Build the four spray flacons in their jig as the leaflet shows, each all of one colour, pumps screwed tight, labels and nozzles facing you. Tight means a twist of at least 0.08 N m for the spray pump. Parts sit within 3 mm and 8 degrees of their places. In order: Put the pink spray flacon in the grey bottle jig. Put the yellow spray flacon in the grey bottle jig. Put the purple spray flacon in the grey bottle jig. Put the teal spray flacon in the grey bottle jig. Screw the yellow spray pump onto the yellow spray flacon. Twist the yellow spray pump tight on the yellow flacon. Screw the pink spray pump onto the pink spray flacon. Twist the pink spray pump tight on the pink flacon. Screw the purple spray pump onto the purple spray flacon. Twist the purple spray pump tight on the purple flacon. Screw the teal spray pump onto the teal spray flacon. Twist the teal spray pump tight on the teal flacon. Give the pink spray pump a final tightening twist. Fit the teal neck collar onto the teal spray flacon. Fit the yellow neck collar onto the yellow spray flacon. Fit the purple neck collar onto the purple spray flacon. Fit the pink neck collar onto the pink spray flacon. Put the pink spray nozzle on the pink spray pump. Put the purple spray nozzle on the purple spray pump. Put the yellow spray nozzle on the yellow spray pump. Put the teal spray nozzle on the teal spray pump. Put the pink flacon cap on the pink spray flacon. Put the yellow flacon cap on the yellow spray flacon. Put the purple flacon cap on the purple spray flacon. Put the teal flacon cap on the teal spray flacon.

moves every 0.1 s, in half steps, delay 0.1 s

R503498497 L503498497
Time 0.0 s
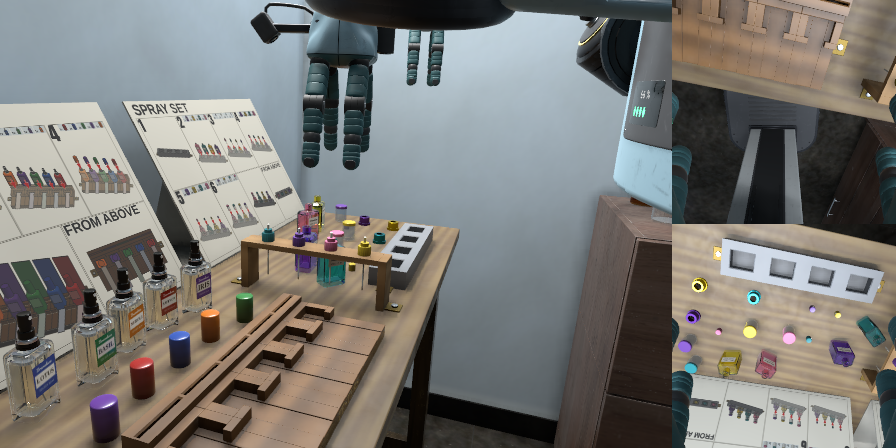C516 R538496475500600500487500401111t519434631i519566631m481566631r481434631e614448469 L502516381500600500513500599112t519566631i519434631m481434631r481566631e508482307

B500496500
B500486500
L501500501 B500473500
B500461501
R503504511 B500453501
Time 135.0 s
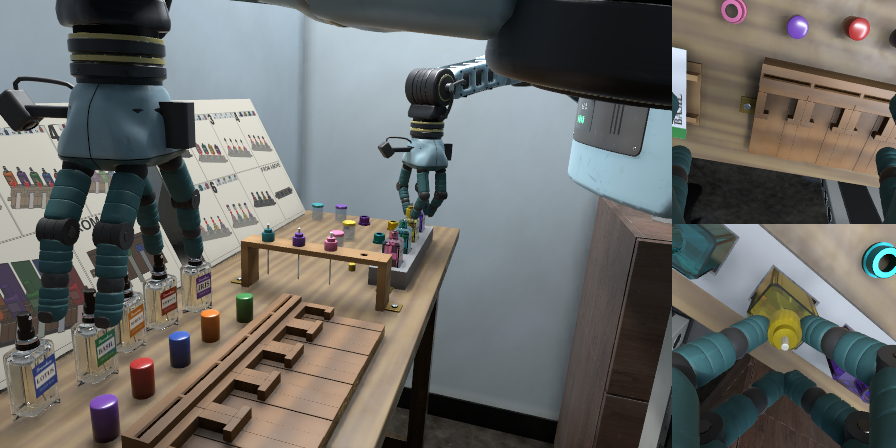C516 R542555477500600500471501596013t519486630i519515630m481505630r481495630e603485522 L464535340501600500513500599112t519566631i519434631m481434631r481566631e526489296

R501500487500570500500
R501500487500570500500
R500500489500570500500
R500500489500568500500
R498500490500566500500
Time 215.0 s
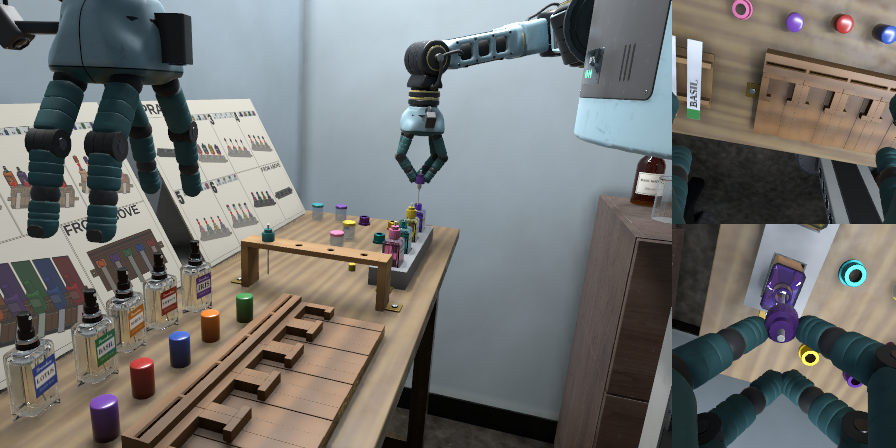C516 R543542498501600500400501498012t518485630i519513630m481504630r481493630e615470520 L464521340501600500513500599112t519566631i519434631m481434631r481566631e526477296

R501530499
R501524499
R500514500
R503508500
R503502500
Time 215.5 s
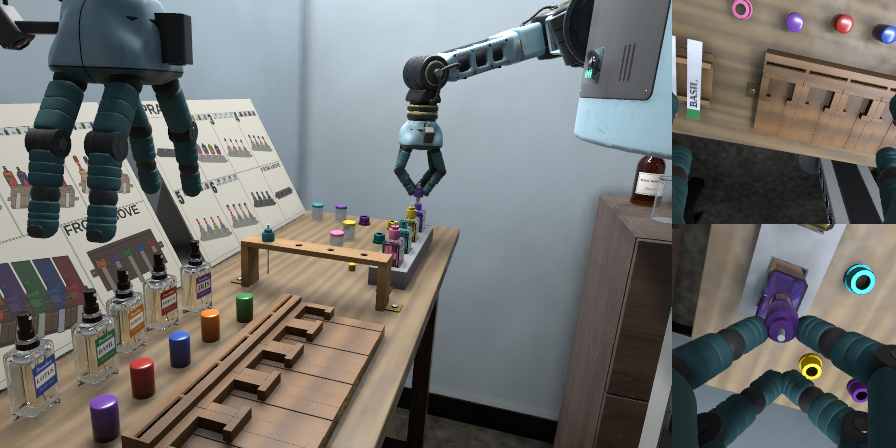C516 R543548498501600500400501498012t518485630i519513630m481504630r481493630e613471520 L464521340501600500513500599112t519566631i519434631m481434631r481566631e526477296

hold
hold
R501502499
R503508497
R503510497
R503512497
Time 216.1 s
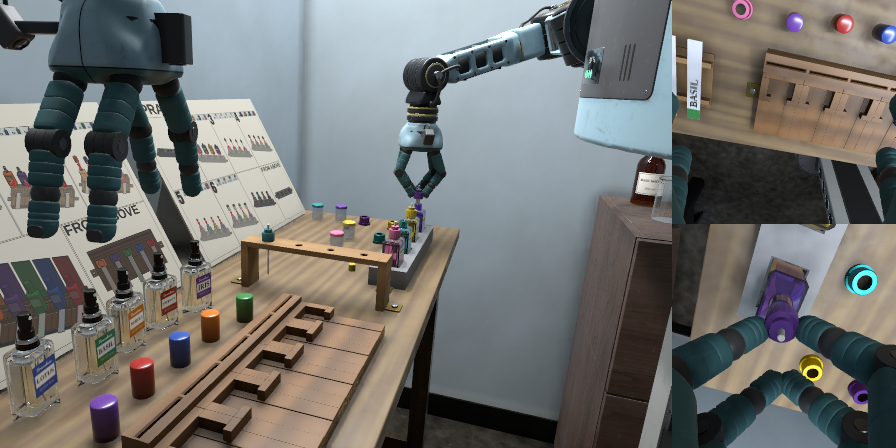C516 R543549498501600500400501498012t518485630i519513630m481504630r481493630e613471520 L464521340501600500513500599112t519566631i519434631m481434631r481566631e526477296

R501510499
R501512499
R501512499i500484493
R501512499
hold
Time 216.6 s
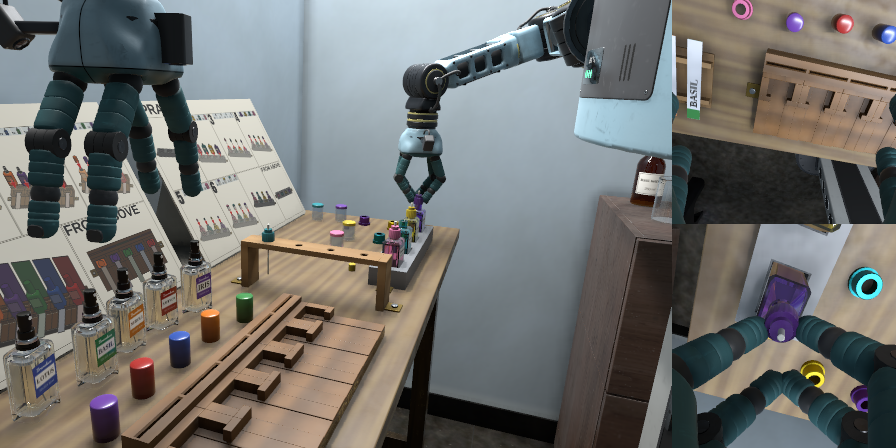C516 R543552498501600500400501498012t518485630i519513630m481504630r481493630e612471520 L464521340501600500513500599112t519566631i519434631m481434631r481566631e526477296

R501504499
hold
hold
R506502500500516500500
R508502500500536500500
R513502498500562500500
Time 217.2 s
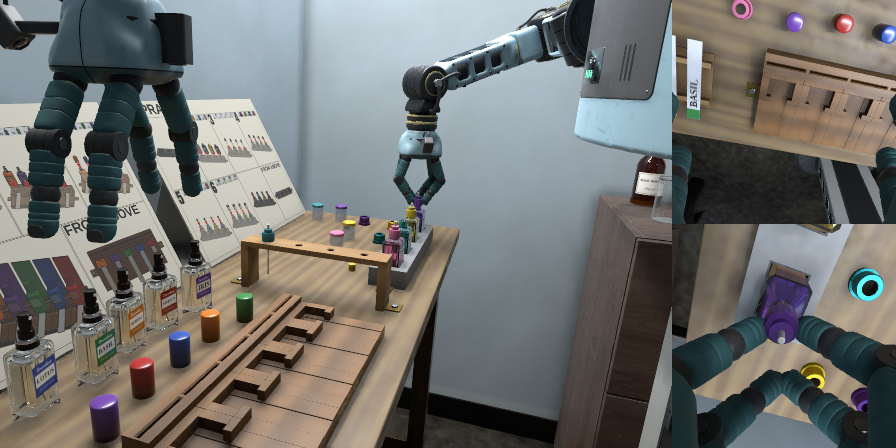C516 R543553498501600500400501500012t518485630i519513630m481504630r481493630e612471520 L464521340501600500513500599112t519566631i519434631m481434631r481566631e526477296

R518502495500582500500e513502498
R520502494500596500500
R519502491500602500500
R518504489500604500500
R516502485500604500500
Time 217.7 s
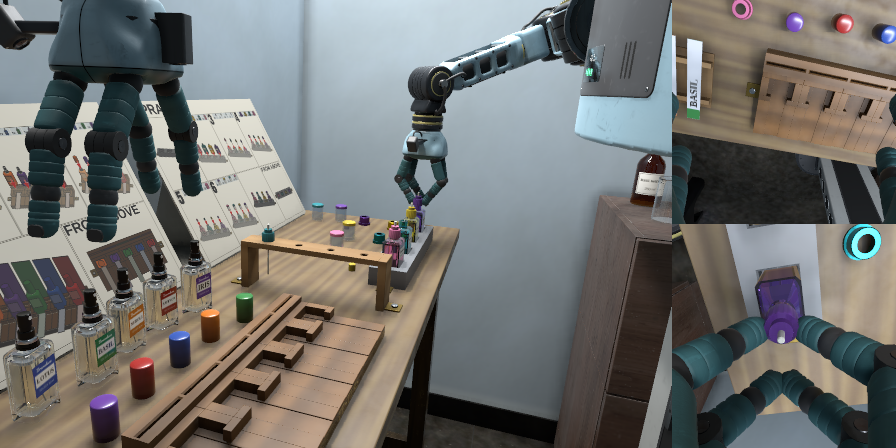C516 R546553497500600499415501552012t518485630i519513630m481504630r481493630e614471520 L464521340501600500513500599112t519566631i519434631m481434631r481566631e526476296

R515502484501604499500
R512502484501604499500
R509504481500604500500
R506504481500604500500
R504502481500604500500e497510503
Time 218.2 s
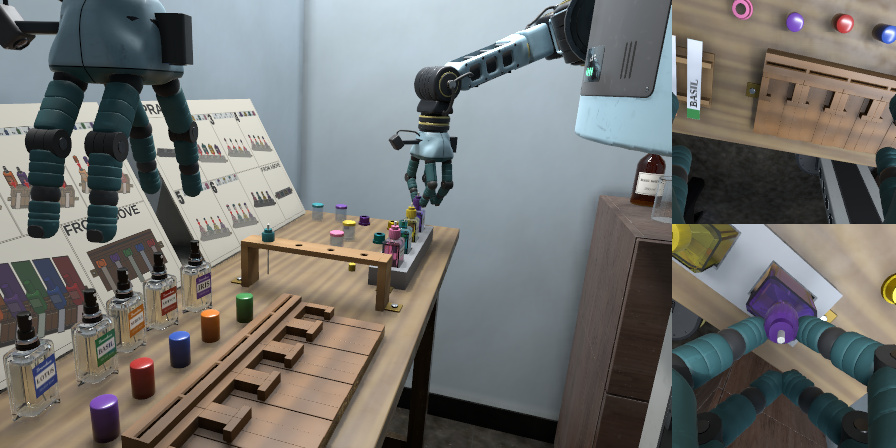C516 R549553495500600499471501596012t518485630i519513630m481504630r481493630e615470519 L464521340501600500513500599112t519566631i519434631m481434631r481566631e526476296

R501502482500604500500
R498502482500604500500
R497504483500604500500
R494502483499604499500
R492502485499604499500
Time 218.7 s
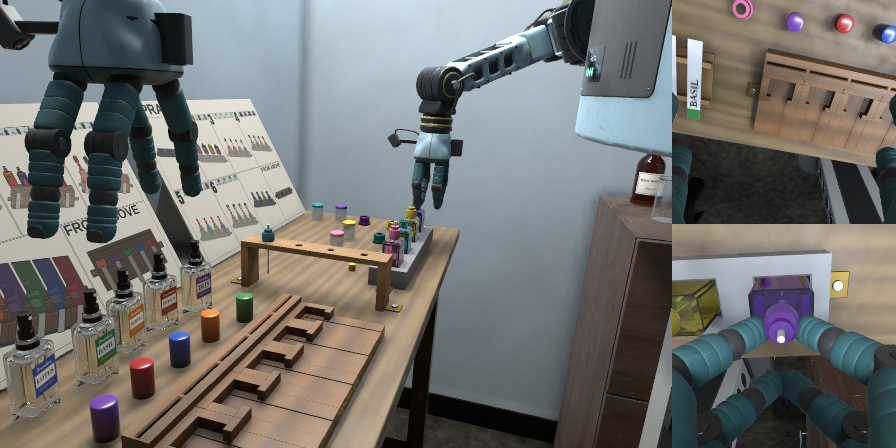C516 R549553491499600500543501590012t518485630i519513630m481504630r481493630e614471520 L464521340501600500513500599112t519566631i519434631m481434631r481566631e526476296

R490502488499604499500
R488502489500604500500
R487502491500606500500
R486502492500606500500
R484502496500604500500
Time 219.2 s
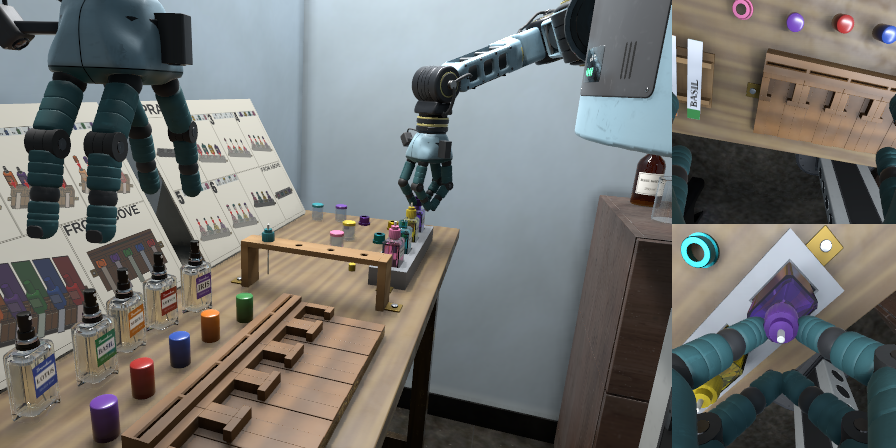C516 R546553488499600500592501539012t518485630i519513630m481504630r481493630e611473521 L464521340501600500513500599112t519566631i519434631m481434631r481566631e526476296

R484502499500604500500
R485502502499604499500
R483502503499604499500
R485502508500604500500
R488502510500604500500
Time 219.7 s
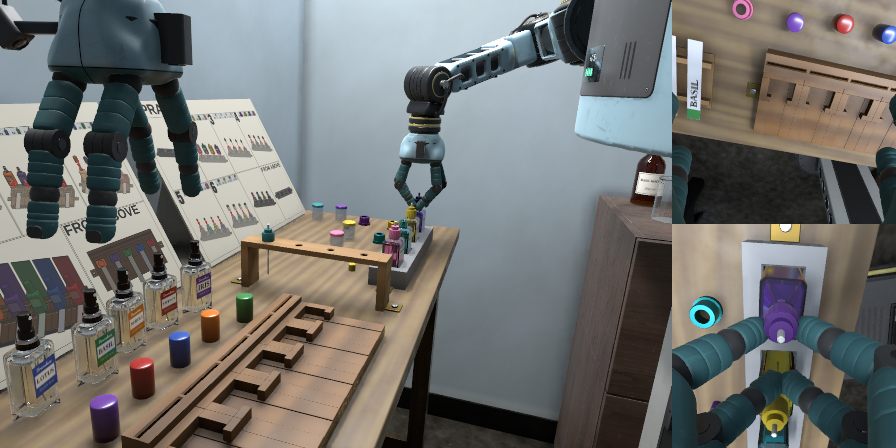C516 R542553488500600500594500467012t518485630i519513630m481504630r481493630e607474521 L464522340501600500513500599112t519566631i519434631m481434631r481566631e526476296

R489502512500606500500
R492502514500606500500
R492502514500606500500
R494502516500604500500
R495502517500604500500
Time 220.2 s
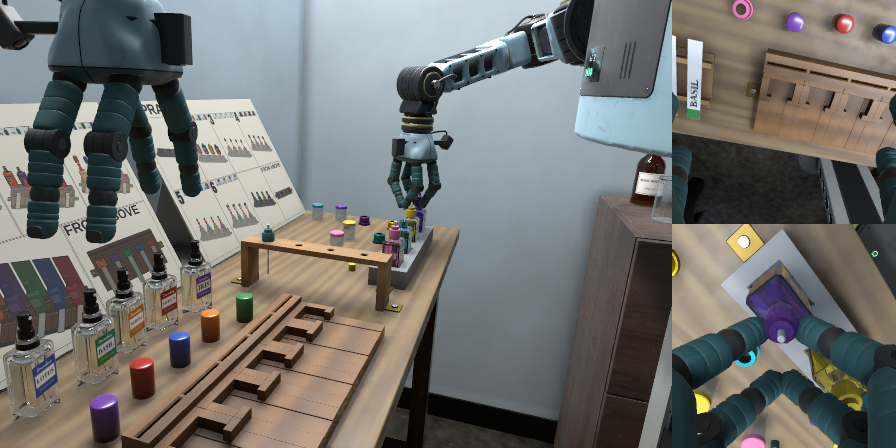C516 R540553490500600501547501412012t518485630i519513630m481504630r481493630e605475522 L464521340501600500513500599112t519566631i519434631m481434631r481566631e526476296

R499502518500604500500e506506500 Le497500500
R502500518500604500500
R505500518501604501500
R506500517501604501500
R509500517500602500500
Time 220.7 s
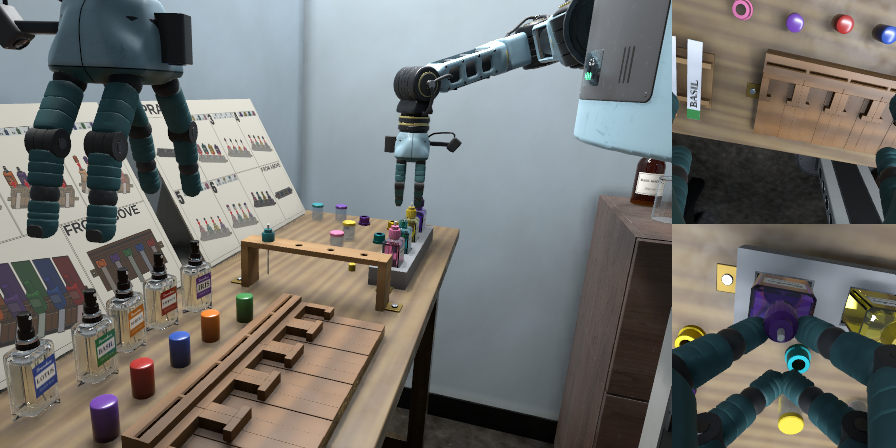C516 R539553494501600501477501403012t518485630i519513630m481504630r481493630e606475522 L464521340500600500513500599112t519566631i519434631m481434631r481566631e526476296

R509500511499588501500
R509500508499570501500
R506500505500544500500
hold
hold
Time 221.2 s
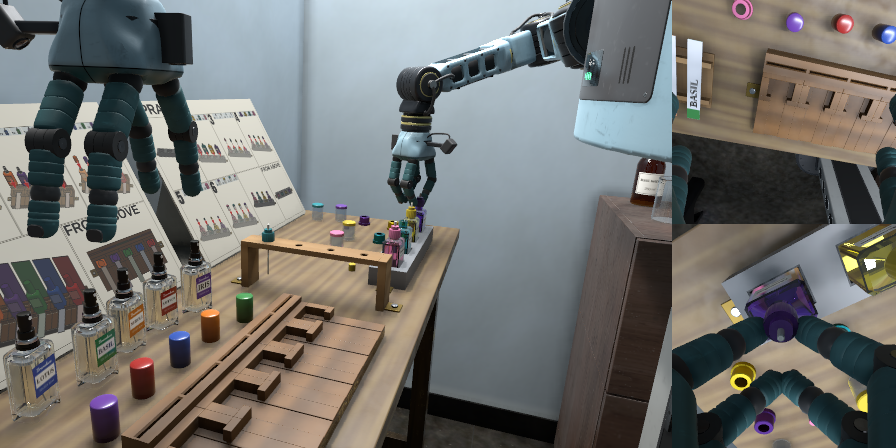C516 R540553496501600500427500432012t518485630i519513630m481504630r481493630e609474521 L464521340501600500513500599112t519566631i519434631m481434631r481566631e526476296

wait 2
Rt500507498i499488495m500487493r500513494
Rt500502499i500496498m500496498r500504498
Rt500499500i500501500m500501500r500499500
Rt500497500i500503500m500503500r500497500
Rt500495500i500505500m500505500r500495500
Rt500491501i500509501m500515500r500488500
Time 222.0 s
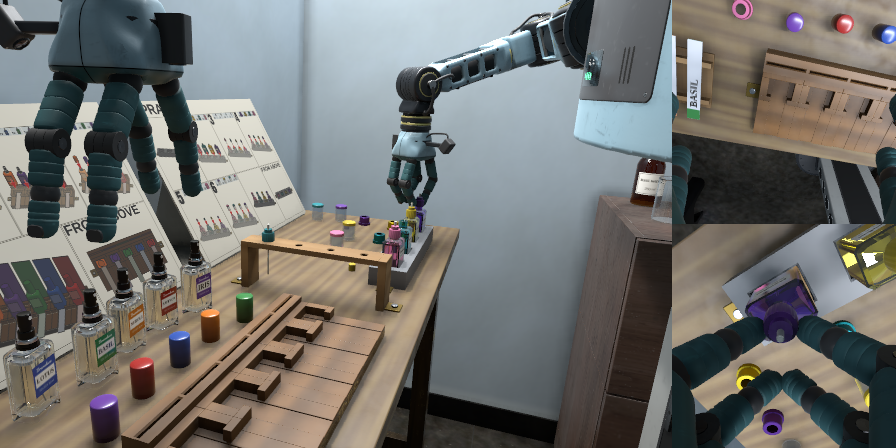C516 R540553497501600500425501434016t518483630i519515630m481506631r481491631e609474521 L464521340501600500513500599112t519566631i519434631m481434631r481566631e526476296

R501500499i500507501r500488500
Rt500499501i500504501m500511500
Rt500503500
hold
hold
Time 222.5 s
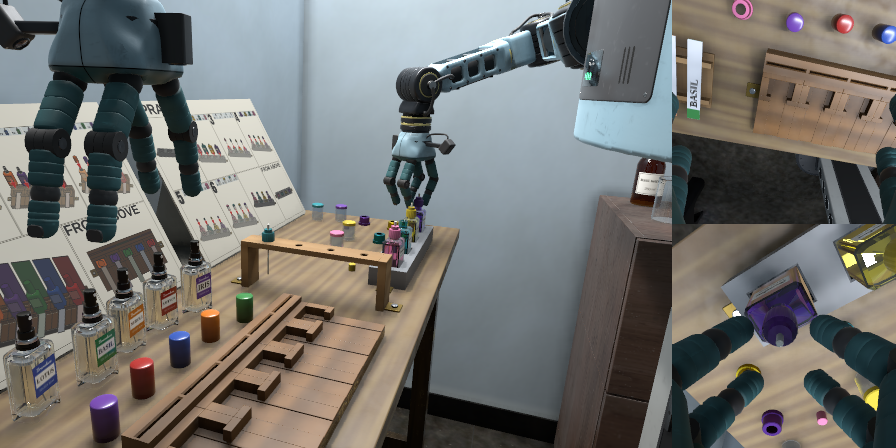C516 R540554496501600500425501434029t518477631i519522631m481521631r481479631e608474521 L464521340501600500513500599112t519566631i519434631m481434631r481566631e526476296

R501498496501478501500m500501500
R498498493501452501500
R497498486500416500500
R495500482500388500500
R498500479500368500500
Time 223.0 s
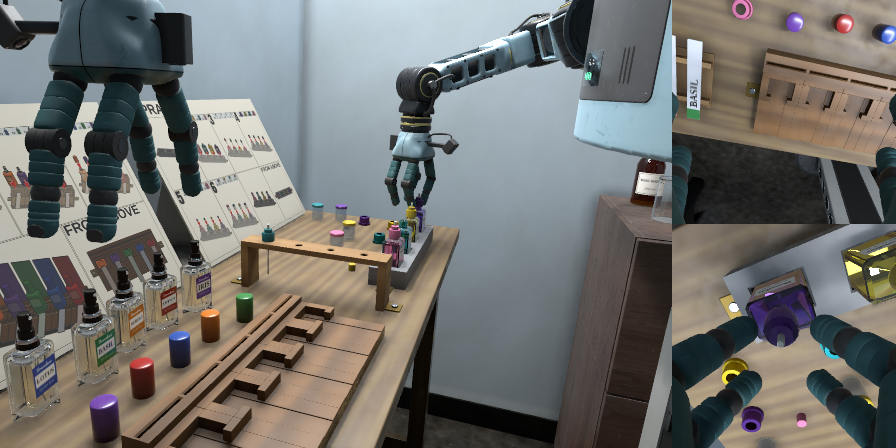C516 R540553496500600501441501419028t518478631i519522631m481522631r481478631e608474521 L464521340501600500513500599112t519566631i519434631m481434631r481566631e526476296

R501500479500360500500
R505500477500358500500
R509500478500358500500
R512500481500358500500
R515498484500358500500
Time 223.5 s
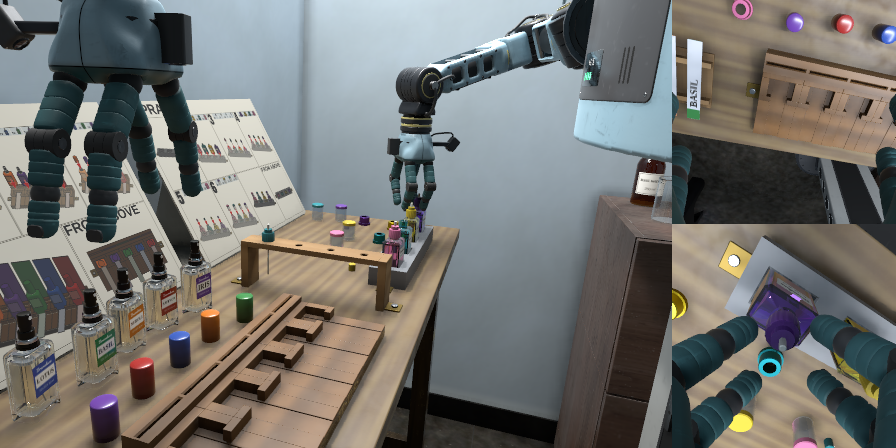C516 R540554491500600501533501406028t518478631i519522631m481522631r481478631e606475522 L464521340501600500513500599112t519566631i519434631m481434631r481566631e526476296

R518498487500358500500
R522498488500358500500
R524498492500358500500e515496498
R524498498500358500500
R523498502500358500500
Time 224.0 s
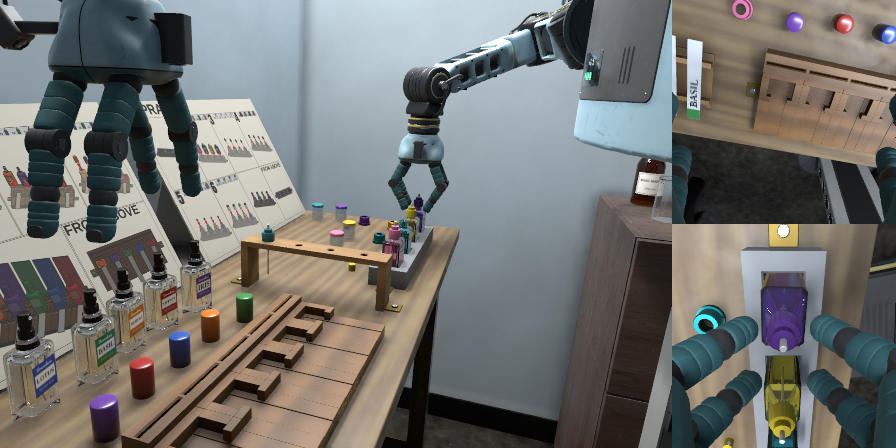C516 R543554489499600500598501478028t518478631i519522631m481522631r481478631e608473521 L464522340501600500513500599112t519566631i519434631m481434631r481566631e526476296

R523500505500358500500
R522500509500358500500
R519498515500358500500
R516498518500358500500e518492495
R512498519500358500500
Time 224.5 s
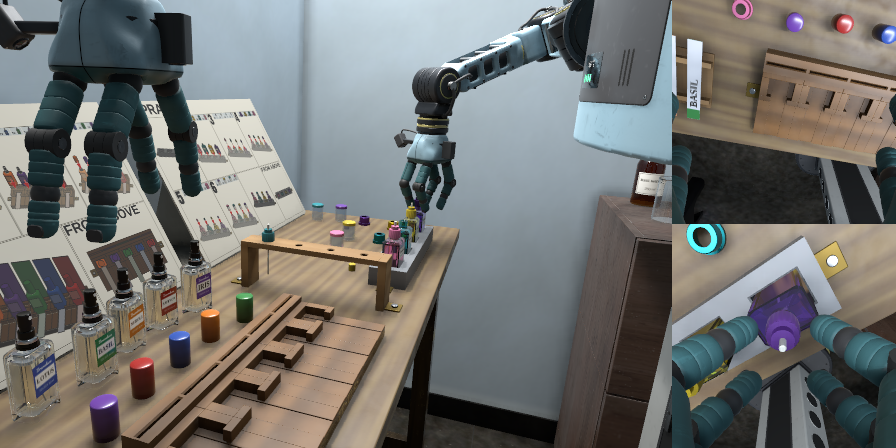C516 R547554490499600500570501571028t518478631i519522631m481522631r481478631e612471520 L464521340501600500513500599112t519566631i519434631m481434631r481566631e526477296

R506500520500358500500
R504500520500358500500
R499498521500358500500
R495498520500358500500
R491498519500358500500
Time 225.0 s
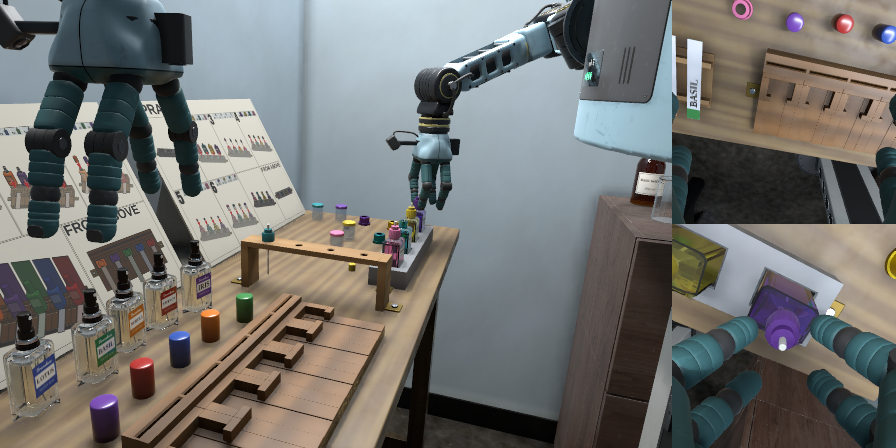C516 R548554494500600499477501597028t518478631i519522631m481522631r481478631e614469519 L464521340501600500513500599112t519566631i519434631m481434631r481566631e526476296

R488500516500358500500
R483500512500358500500e487512505
R482498508500362500500
R485498505500380500500
R487498502500406500500
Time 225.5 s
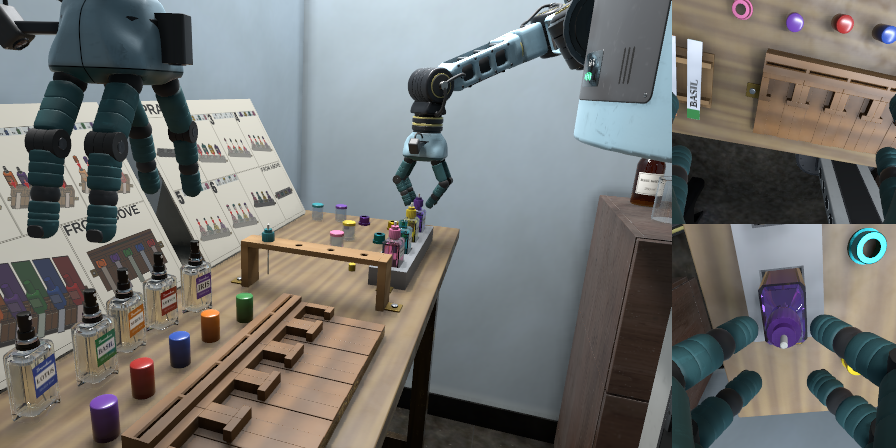C516 R546554497501600499406501533028t518478631i519522631m481522631r481478631e613470520 L464521340501600500513500599112t519566631i519434631m481434631r481566631e526476296

R494500500501442501500
R499500499501470501500
hold
hold
hold
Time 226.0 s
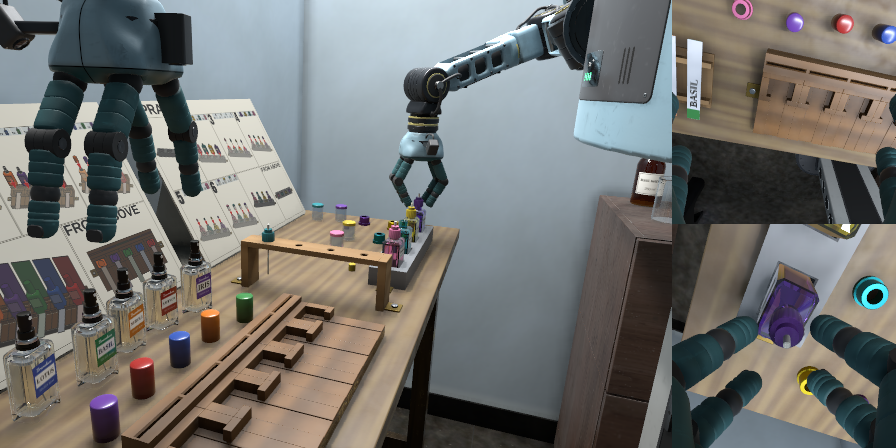C516 R544554498501600500401501490028t518478631i519522631m481522631r481478631e611470520 L464521340501600500513500599112t519566631i519434631m481434631r481566631e526476296

hold
R499498499
R497498497
hold
hold
hold
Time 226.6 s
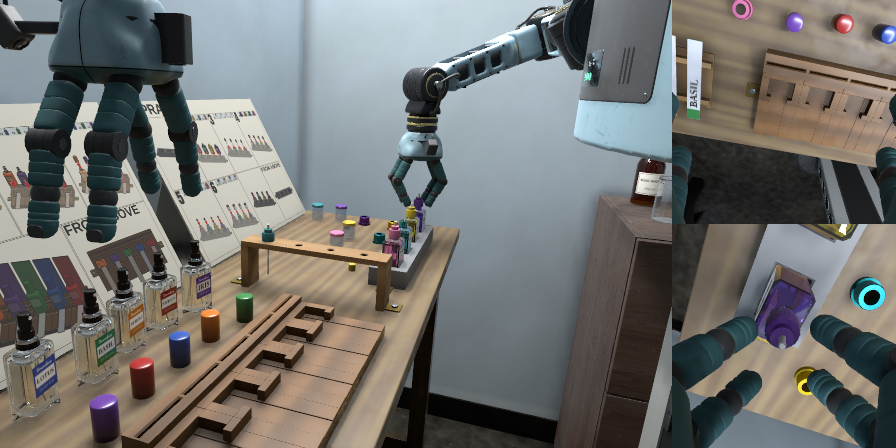C516 R543553498501600500401501490028t518478631i519522631m481522631r481478631e611471520 L464521340501600500513500599112t519566631i519434631m481434631r481566631e526476296

Rt500504500i500495500m500495500r500504500
hold
Rt500504500i500495500m500495500r500504500
Rt500504500i500495500m500495500r500504500
Rt500504500i500495500m500495500r500504500
Rt500504500i500495500m500495500r500504500
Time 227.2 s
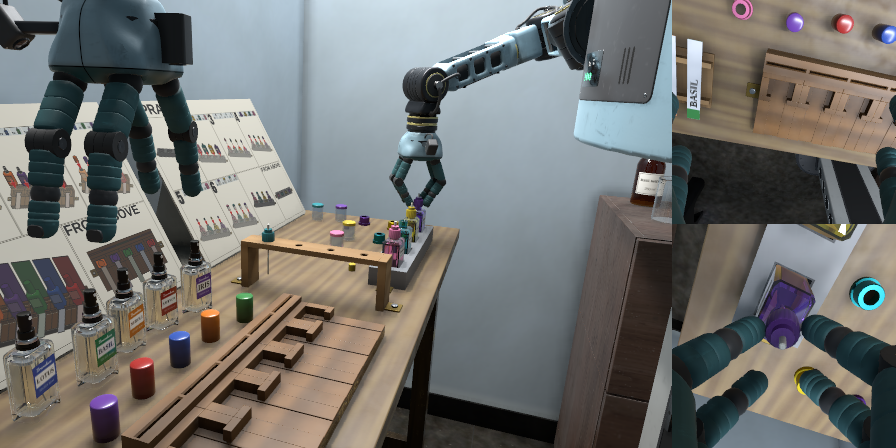C516 R543553498501600500401501490018t518483631i519517631m481517631r481483631e611471520 L464521340501600500513500599112t519566631i519434631m481434631r481566631e526476296

Rt500499500i500500499m500495500r500504500
Ri500500499m500495500r500504500
Rm500495500r500504500
Rm500495500r500504500
Rm500495500r500504500
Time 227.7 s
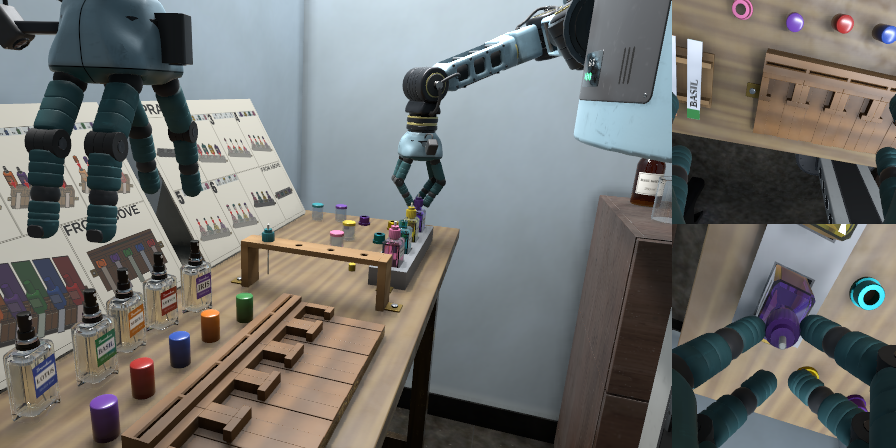C516 R543553498501600500401501490017t518483631i519516631m481509631r481488631e611471520 L464521340501600500513500599112t519566631i519434631m481434631r481566631e526476296

Rr500504500
Rr500504500
Rr500504500
Rt500503499i500496499m500495498r500504498
R503500500500508500500t500508497i500489496m500488494r500510495
R506498500500524500500t500512495i500482492m500481489r500517490
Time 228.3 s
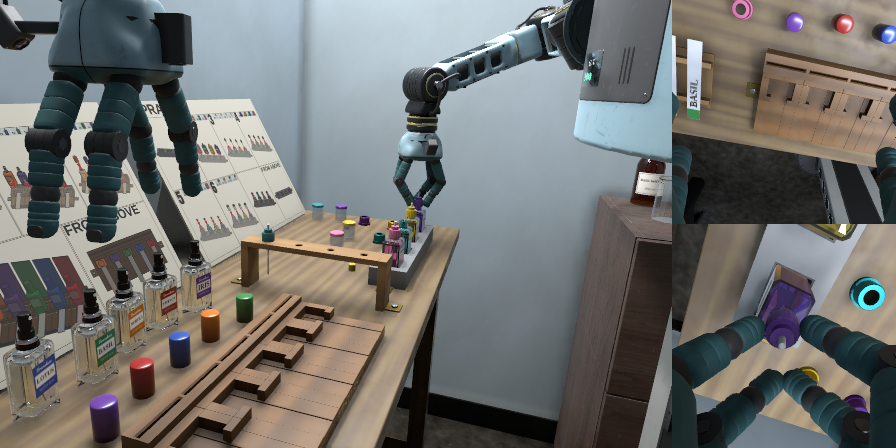C516 R543553498501600500401501490017t518483631i519516631m481506632r481493631e611471520 L464521340501600500513500599112t519566631i519434631m481434631r481566631e526476296

R508498500500546500500t500512495i500482492m500481489r500518490
R513498498500570500500
R515498498500586500500
R517498494500594500500
R517498494500598500500
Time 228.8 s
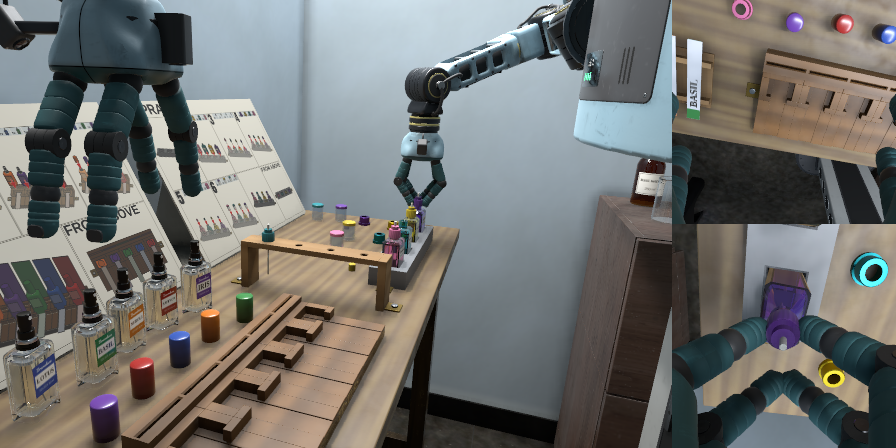C516 R545553498501600500403501524013t518485630i519514630m481504631r481494630e612470520 L464521340501600500513500599112t519566631i519434631m481434631r481566631e526476296

R515500489500598500500e511502500
R514500488500598500500
R512498487500598500500
R511498485500600500500
R509500484500600500500
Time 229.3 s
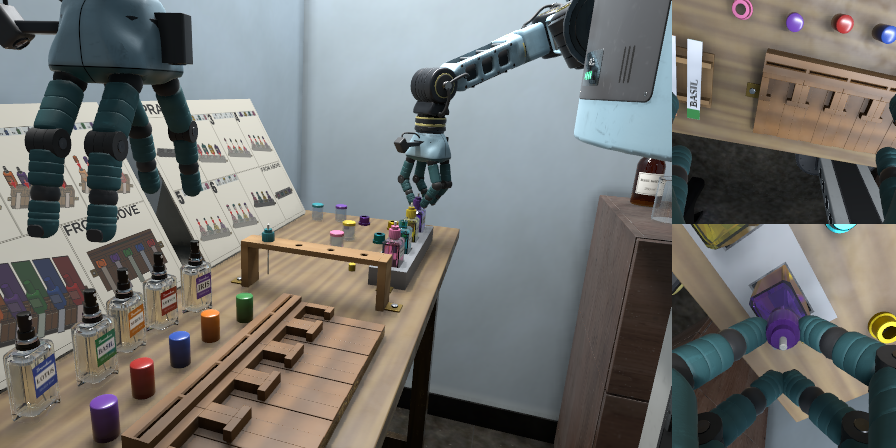C516 R547554496501600500441501581013t518485630i519514630m481504631r481494630e614469520 L464521340501600500513500599112t519566631i519434631m481434631r481566631e526476296

R508500483500600500500
R505500483500600500500
R502498483501598501500
R499498483501598501500
R497498483500598500500
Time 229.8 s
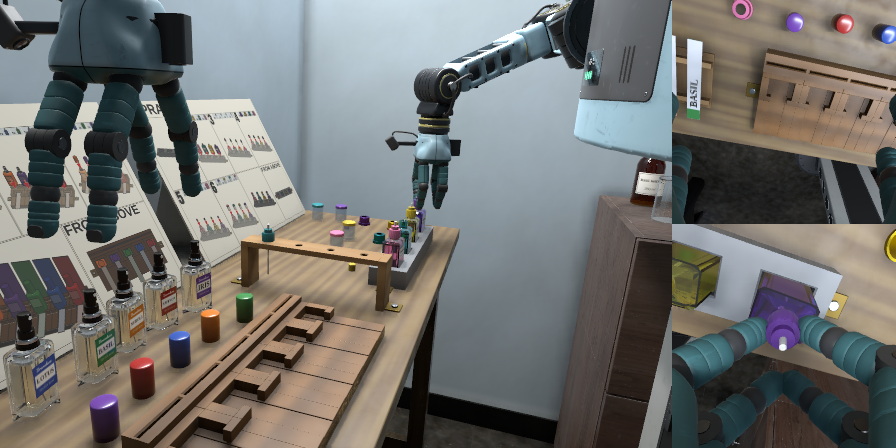C516 R549554493500600499508500600013t518485630i519514630m481504631r481494630e614469520 L464521340501600500513500599112t519566631i519434631m481434631r481566631e526476296

R494498483499600501500
R492498485499600501500
R490498488500600500500
R490498490500600500500
R488498492500598500500e486518503
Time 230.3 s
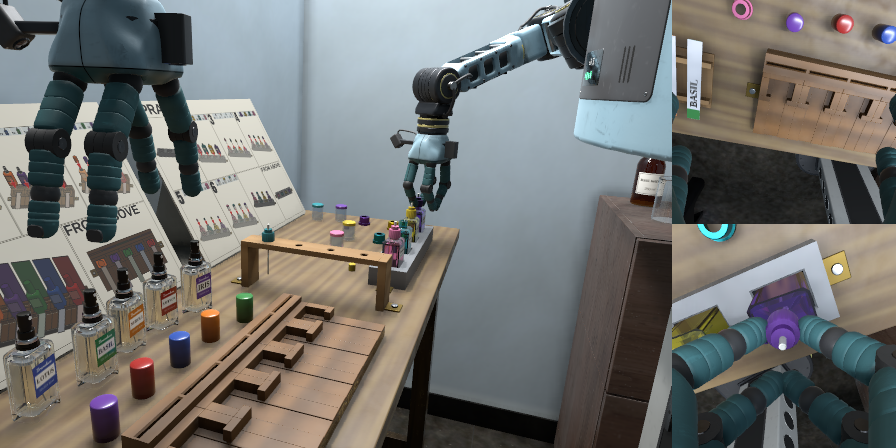C516 R547554490500600499571501571013t518485630i519514630m481504631r481494630e611471520 L464521340501600500513500599112t519566631i519434631m481434631r481566631e526476296

R488498492501598501500
R487498493501598501500
R486500495500600500500
R486500498500600500500
R486500501500600500500
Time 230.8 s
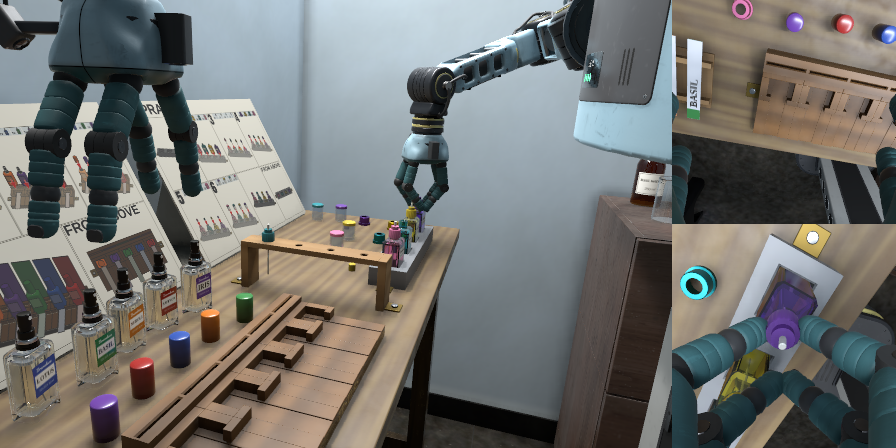C516 R544554489499600500600501508013t518485630i519514630m481504631r481494630e609473521 L464521340501600500513500599112t519566631i519434631m481434631r481566631e526476296

R486498503500598500500
R486498506500598500500
R488498508500598500500
R489498509501600501500
R490498510501600501500t501510497i500482492
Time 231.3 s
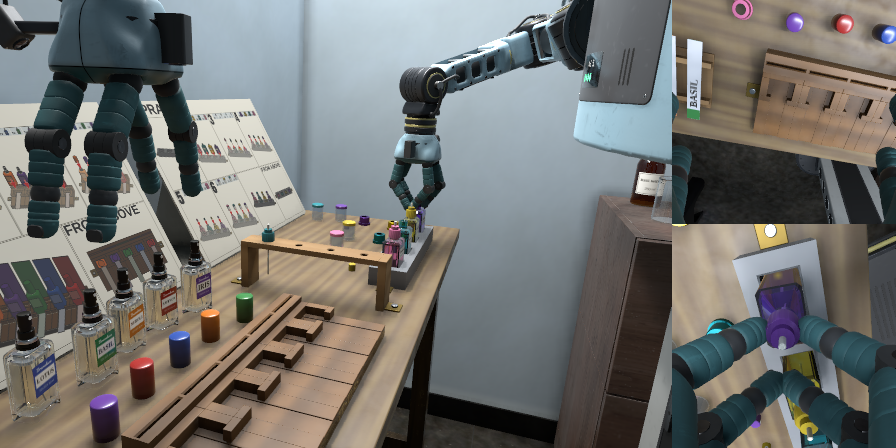C516 R541554489500600500581500442013t518485630i519514630m481504631r481494630e606475522 L464521340501600500513500599112t519566631i519434631m481434631r481566631e526476296

R495498512500600500500
R496500513500598500500
R498500514500598500500
R499500516500598500500
R501498514500600500500
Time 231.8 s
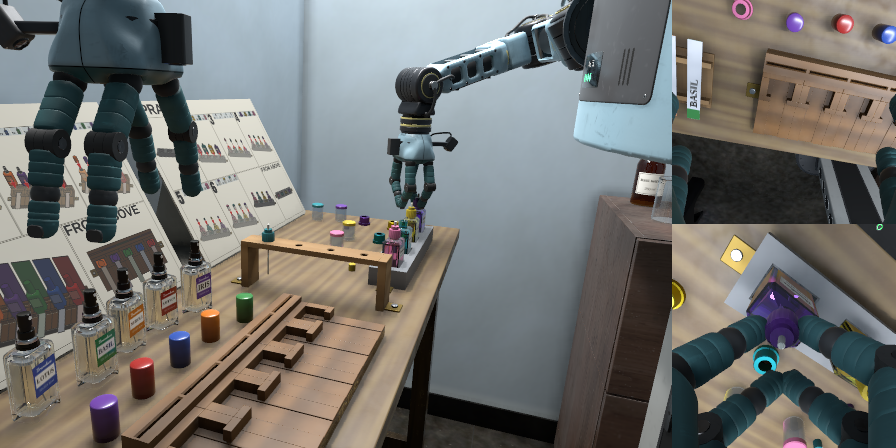C516 R539554492500600500524500403013t519485630i519514630m481504631r481494630e606475522 L464521340501600500513500599112t519566631i519434631m481434631r481566631e526476296

R503498514500600500500
R506498514500600500500
R508498512500598500500
R508498512500590500500
R507498510500576500500e507504501
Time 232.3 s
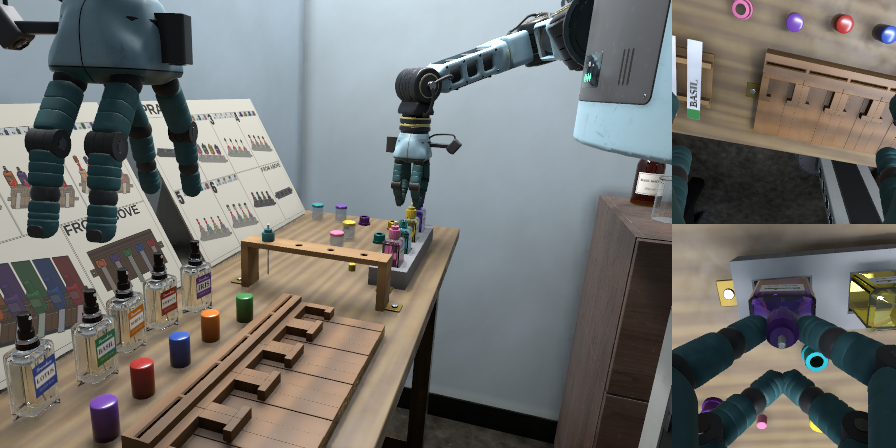C516 R540554495500600500455500411013t519485630i519514630m481504631r481494630e607474521 L464521340501600500513500599112t519566631i519434631m481434631r481566631e526476296

R506500505500552500500
R504500501500530500500
hold
hold
R501498499
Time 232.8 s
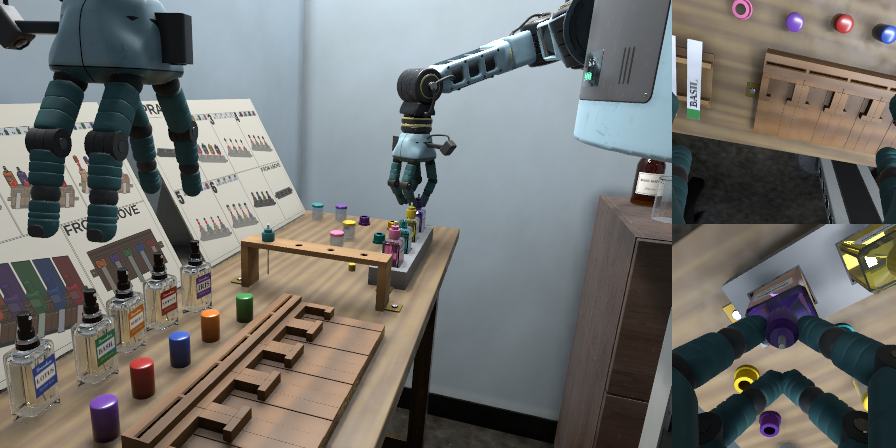C516 R541554496500600500426500433013t519485630i519514630m481504631r481494630e609474521 L464521340501600500513500599112t519566631i519434631m481434631r481566631e526476296

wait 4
R501496499
hold
hold
hold
Rt500508497i501487495m500486493r500513494
Rt500503499i500495498m500495498r500504498
Rt500499500i500501500m500501500r500499500
Rt500497500i500503500m500503500r500497500
Rt500495500i500505500m500505500r500495500
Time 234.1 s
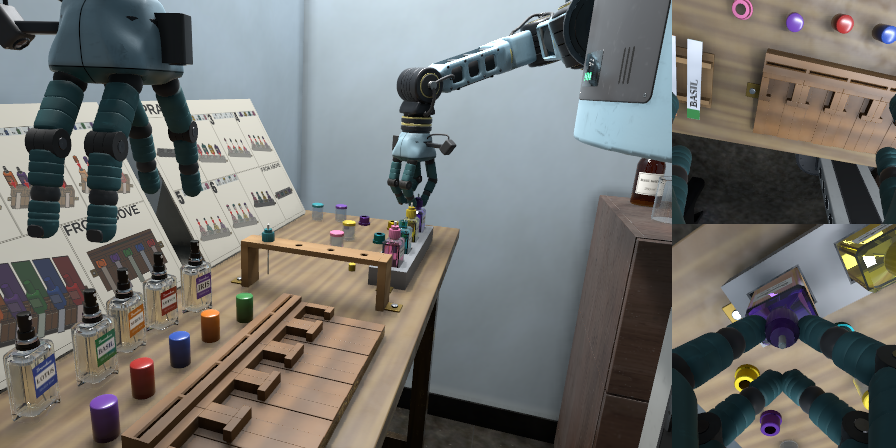C516 R540554496501600500426500433015t519484631i519515630m481505631r481492631e609474521 L464521340501600500513500599112t519566631i519434631m481434631r481566631e526476296

Rt500491500i500509500m500515500r500487500
Rt500494500i500506500
Rt500499500i500502500m500511500
hold
Rr500498500
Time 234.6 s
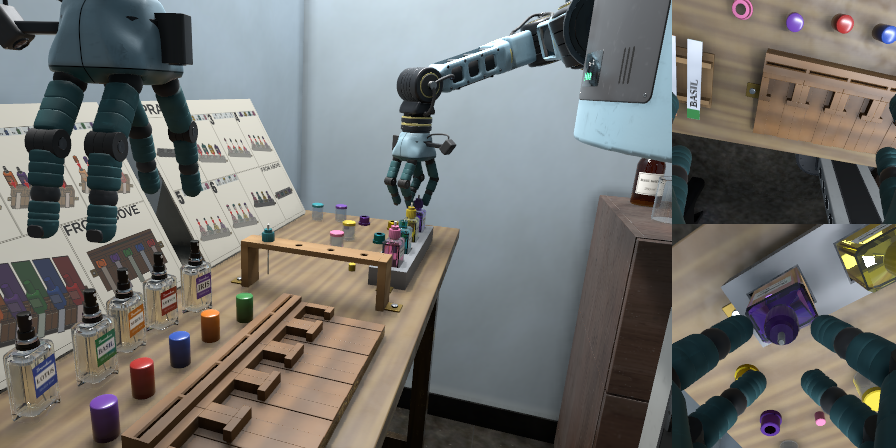C516 R540554496501600500426500433030t519476631i519523631m481519631r481480631e609474521 L464521340501600500513500599112t519566631i519434631m481434631r481566631e526476296

hold
Rm500501500
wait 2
R500500494500478500500
R497500492500452500500
R497500486500414500500
R497500483501386501500
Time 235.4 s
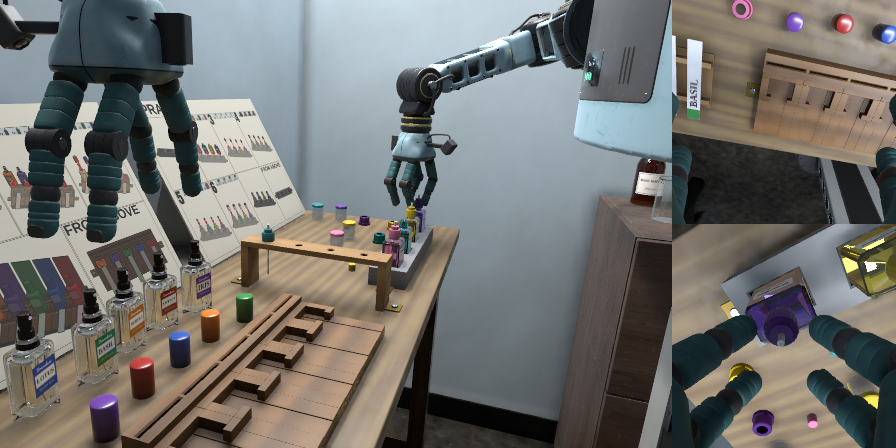C516 R540554496501600500433500426027t519478631i519522630m481522631r481478631e608474521 L464521340501600500513500599112t519566631i519434631m481434631r481566631e526476296

R498498479501368501500
R501498479500362500500
R505498477500360500500
R508500477500360500500
R512500478500358500500
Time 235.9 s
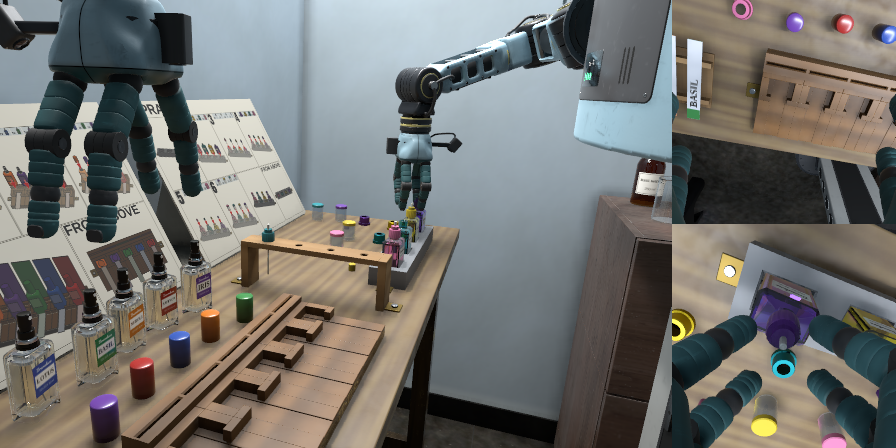C516 R540554492500600501515501401027t519478631i519522630m481522631r481478631e606475522 L464521340501600500513500599112t519566631i519434631m481434631r481566631e526476296

R516500482500358500500
R518500487500358500500
R521498489500358500500
R522498493500358500500e514496499
R524498498500358500500
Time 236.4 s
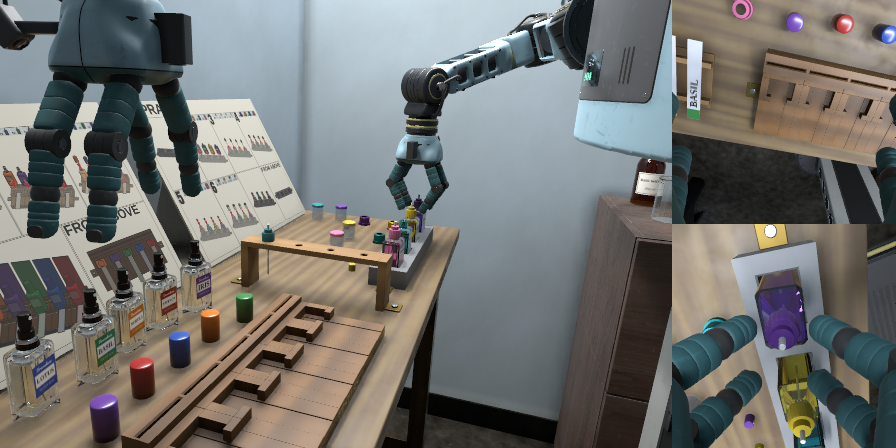C516 R542554489500600500592500460027t519478631i519522630m481522631r481478631e607474521 L464521340501600500513500599112t519566631i519434631m481434631r481566631e526476296

R524498503500360500500
R524500506500358500500
R523500510500358500500
R519500512500358500500
R516500515500358500500e518490495
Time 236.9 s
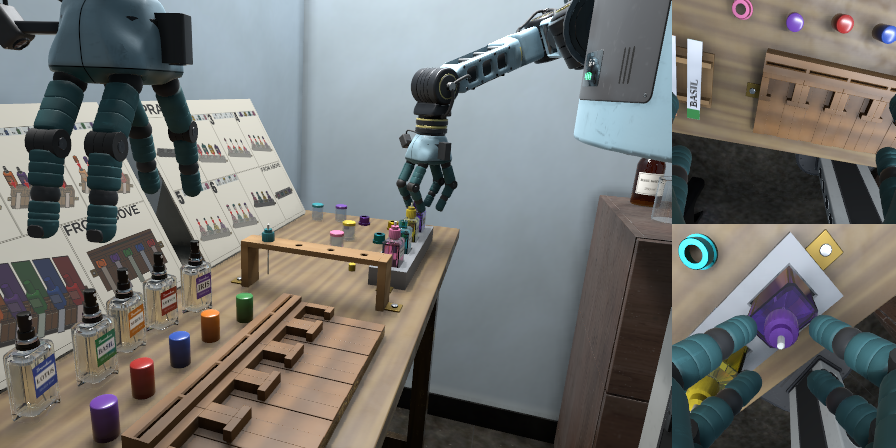C516 R547554489499600500583501556027t519478631i519522630m481522631r481478631e611471521 L464521340501600500513500599112t519566631i519434631m481434631r481566631e526476296

R512498519500358500500
R508500521500358500500
R504500522500358500500
R498500523500358500500
R494500521500358500500
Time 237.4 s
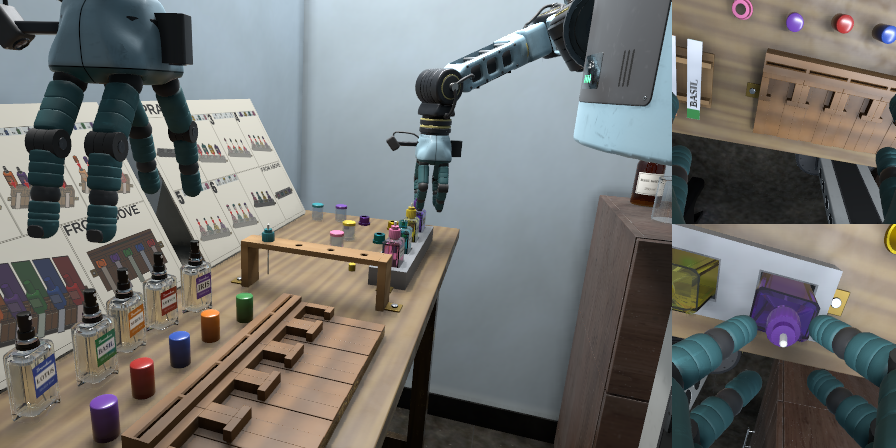C516 R549554493500600500497500600027t519478631i519522630m481522631r481478631e614469520 L464521340501600500513500599112t519566631i519434631m481434631r481566631e526477296

R489500517500358500500e494506503
R486500515500358500500
R483498512500358500500
R481500509500362500500
R483500506500382500500
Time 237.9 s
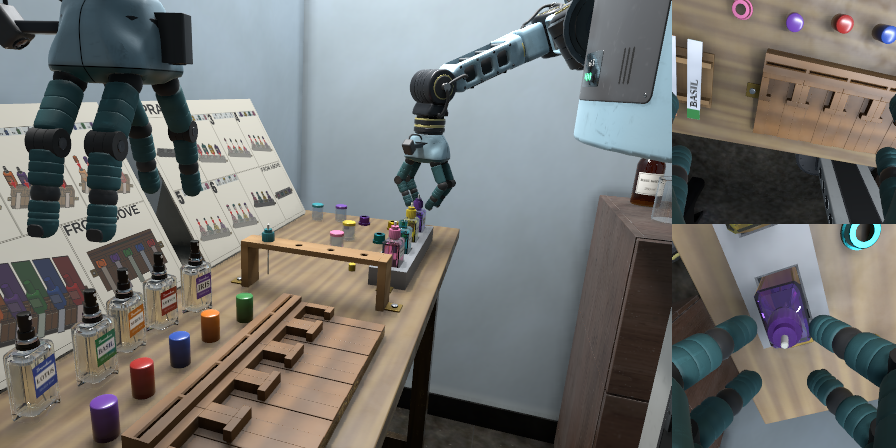C516 R546554497501600499414501550027t519478631i519522630m481522631r481478631e613469520 L464521340501600500513500599112t519566631i519434631m481434631r481566631e526476296

R487500502500406500500
R494498500500442500500
R499498499500470500500
hold
hold
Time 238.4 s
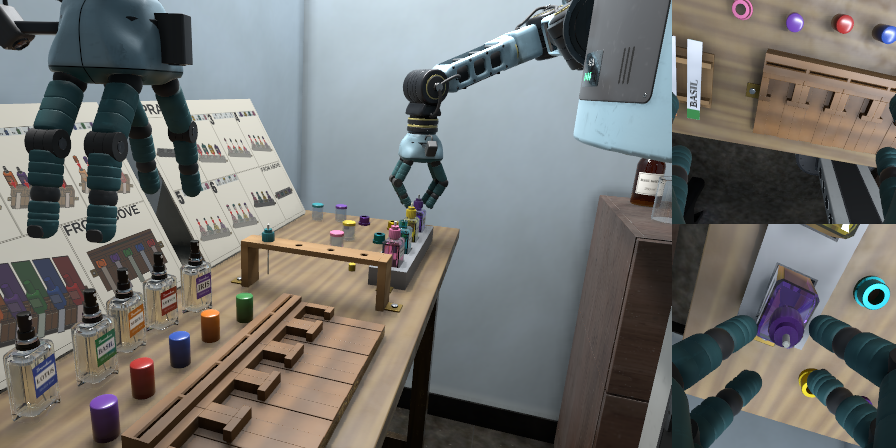C516 R544554498501600500400501491027t519478631i519522630m481522631r481478631e611470520 L464521340501600500513500599112t519566631i519434631m481434631r481566631e526476296

hold
hold
Rt500504500i500496500m500495500r500504500
hold
Rt500504500m500495500r500504500
Rt500504501i500496501m500495500r500504501
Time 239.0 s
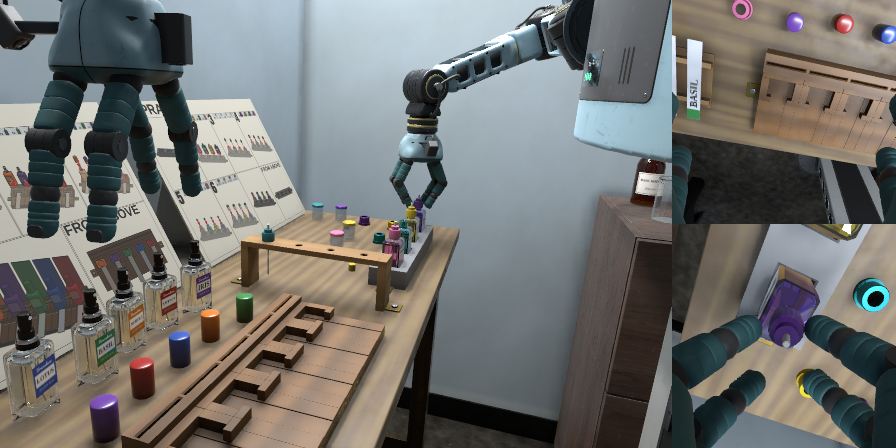C516 R544554498501600500401501490021t519481631i519519630m481518631r481481631e611470520 L464521340501600500513500599112t519566631i519434631m481434631r481566631e526476296

Rt500504500m500495500r500504500
Rt500504500i500499500m500495500r500505500
Rt500505500i500501500m500495500r500506500
Rt499500500m500495500
Rt500499500m500495500r500505500
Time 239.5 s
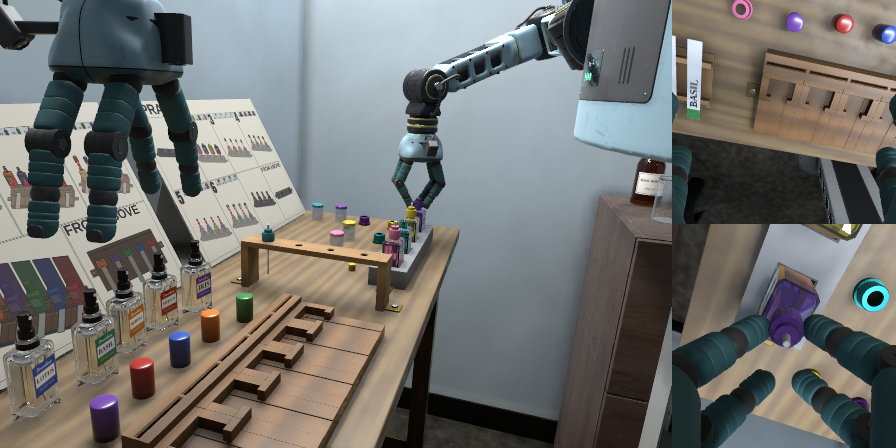C516 R544554498501600500401501490016t519486631i519518631m481512631r481488631e611470520 L464521340501600500513500599112t519566631i519434631m481434631r481566631e526476296

Rm500495500r500505500
Rm500495500r500505500
Rt500501500i500498500m500498500
Rt500506498i500491497m500493497r500507497
Rt500511496i500483494m500486493r500514493
